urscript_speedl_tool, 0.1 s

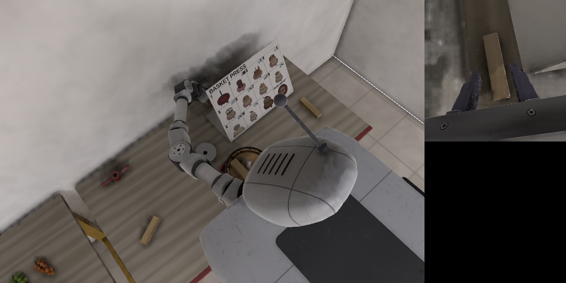R -111 1360 925, 46 79 40, 65 0 -76, 44. Base. Camera 2147, -7 90 44, 100 8 0

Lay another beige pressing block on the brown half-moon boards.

speedl(in_tool([-0.010, 0.001, 0.014, 0.00, 0.00, 0.00]), a=5)
rq_move(153)
set_base([0.000, 0.000, 0.00])
